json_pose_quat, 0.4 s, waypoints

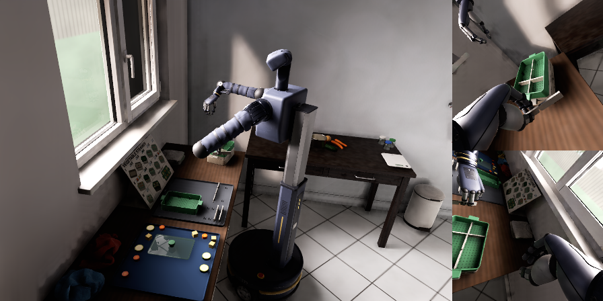R 681 -166 289, 0 0 -100, 22 98 0, 14, tips 15 32 125, 21 61 125, 4 61 126, -12 62 122, -28 63 109. L 423 52 139, 3 -4 -100, -71 70 -5, 0, tips 15 -40 124, 24 -53 126, 6 -54 126, -9 -40 59, -20 -38 54. Base. Camera -734 1555 1119, 53 -72 -45, -79 -61 5
{"right": {"position": [0.681, -0.166, 0.289], "rotation": [0.000, -0.111, -0.994, 0.000], "gripper": 0.014, "thumb": [0.015, 0.032, 0.125], "index": [0.021, 0.061, 0.125], "middle": [0.004, 0.061, 0.126], "ring": [-0.012, 0.062, 0.122], "little": [-0.028, 0.063, 0.109]}, "left": {"position": [0.423, 0.052, 0.139], "rotation": [0.005, -0.384, 0.923, -0.025], "gripper": 0.000, "thumb": [0.015, -0.040, 0.124], "index": [0.024, -0.053, 0.126], "middle": [0.006, -0.054, 0.126], "ring": [-0.009, -0.040, 0.059], "little": [-0.020, -0.038, 0.054]}, "base": [0.000, 0.000, 0.000]}

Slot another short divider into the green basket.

{"right": {"gripper": 0.013, "thumb": [0.015, 0.033, 0.124], "ring": [-0.012, 0.061, 0.122]}, "left": {"position": [0.509, -0.071, 0.159], "rotation": [-0.003, -0.210, 0.977, -0.033], "thumb": [0.017, -0.058, 0.117], "index": [0.022, -0.044, 0.122], "middle": [0.006, -0.045, 0.121], "ring": [-0.010, -0.040, 0.059]}}
